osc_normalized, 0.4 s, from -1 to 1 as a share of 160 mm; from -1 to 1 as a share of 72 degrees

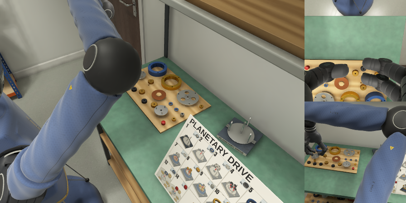R 540 61 229, 0 0 -100, 0 100 0, 22, tips 0 -23 158, 15 22 160, -15 22 160. Base. Camera 293 -747 844, 34 62 -71, 87 -49 -2

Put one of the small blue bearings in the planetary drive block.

[0.110, -0.072, -0.086, 0.001, 0.001, -0.033, 0.71, 0.000, 0.000, 0.000, 0.000, 0.000, 0.000, 0.000, 0.000, 0.000, 0.000, 0.000, 0.000]
